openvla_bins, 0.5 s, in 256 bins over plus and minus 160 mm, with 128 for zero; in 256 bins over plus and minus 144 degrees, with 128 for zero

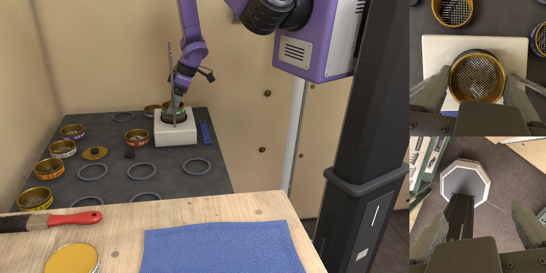R 313 -360 1068, 0 87 49, 66 -37 65, 94. L -106 -107 1101, -35 81 47, 3 -50 87, 77. Base. Camera 1339, -1 -87 -49

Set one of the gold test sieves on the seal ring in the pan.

128 128 128 128 128 128 255 128 128 128 128 128 129 249 128 128 128
